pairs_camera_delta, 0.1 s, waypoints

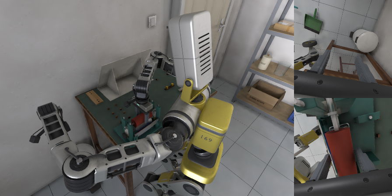R -27 105 922, -2 76 65, -68 -49 55, 60. L -375 210 765, -3 76 65, -68 -49 55, 60. Base. Camera 805, 2 -76 -65

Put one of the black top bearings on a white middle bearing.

R: position x=+2 y=-35 z=-19 rotation rx=-0.3 ry=+0.2 rz=+0.4 | L: position x=+0 y=+0 z=+0 rotation rx=+0.6 ry=+0.3 rz=-0.5 | base forward=+0 left=+0 turn_left=+0.0
